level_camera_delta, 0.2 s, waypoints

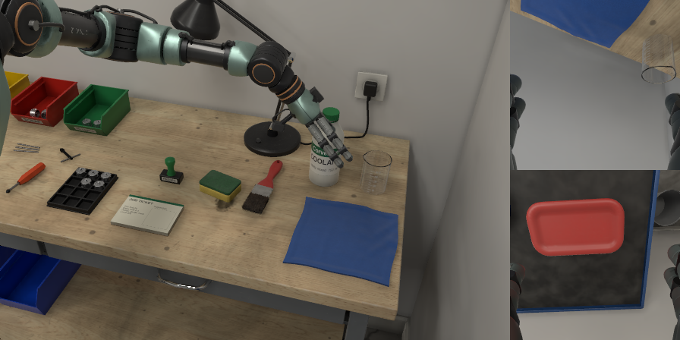R 57 615 141, 0 100 0, 27 0 96, 126, tips 0 -75 146, 12 74 147, -12 74 147. L 185 646 949, 65 75 -8, -4 14 99, 126, tips 0 75 145, 12 -74 147, -12 -74 147. Camera 877, 1 61 80, 100 -1 0

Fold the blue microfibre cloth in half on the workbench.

R500500500500500500500 L483506513502497516500
